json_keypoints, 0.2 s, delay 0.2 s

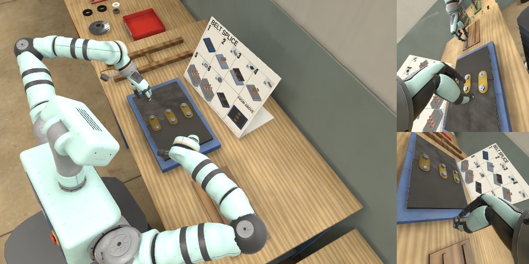R 445 -34 960, 0 0 -100, 81 58 0, 5, tips 13 27 105, 13 51 106, 6 37 55. L 426 248 1000, 0 -1 -100, -43 90 -1, 17, tips 13 -19 104, 13 -61 105, 5 -37 62. Base. Camera 144 -471 1887, 33 44 -83, 80 -60 0
{"right": {"points": [445.6, -34.0, 1079.8, 435.1, -40.8, 959.8, 455.2, -26.4, 959.8], "thumb": [12.7, 26.8, 104.9], "index": [12.8, 51.5, 105.8], "middle": [5.5, 36.7, 54.7]}, "left": {"points": [426.1, 248.4, 1120.0, 418.4, 264.5, 999.9, 434.5, 230.7, 1000.2], "thumb": [13.0, -18.6, 104.2], "index": [12.6, -60.6, 105.2], "middle": [5.4, -36.5, 62.1]}, "base": [0.0, 0.0, 0.000]}

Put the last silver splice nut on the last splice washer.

{"right": {"points": [446.0, -37.5, 1079.5, 437.4, -42.6, 959.5, 453.7, -30.9, 959.6], "thumb": [13.7, 35.7, 102.6], "index": [14.0, 42.4, 103.2], "middle": [5.5, 36.7, 54.6]}, "left": {"points": [426.5, 244.7, 1120.7, 418.8, 261.1, 1000.6, 434.8, 227.5, 1000.7], "thumb": [13.3, -18.1, 104.1], "index": [12.5, -60.3, 105.2], "middle": [5.4, -36.5, 61.6]}, "base": [-2.3, 20.0, -0.014]}
